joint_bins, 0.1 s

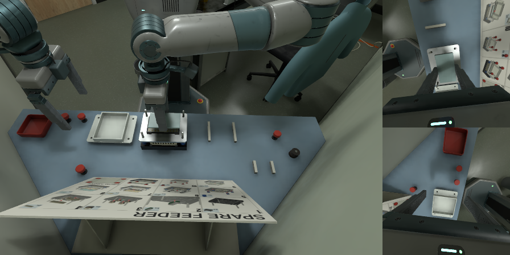R joints 108 45 -107 113 -80 81 -23, 554 -226 128, 0 1 -100, -100 1 0, 128. L joints 95 22 -93 103 -86 89 -9, 570 43 104, 0 1 -100, 100 0 0, 55. Torso joints 624. Base. Camera 921 121 578, -56 1 -83, -1 100 2

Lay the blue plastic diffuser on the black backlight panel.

128 128 128 128 128 128 128 255 128 128 128 128 127 128 128 90 128 128 128 128
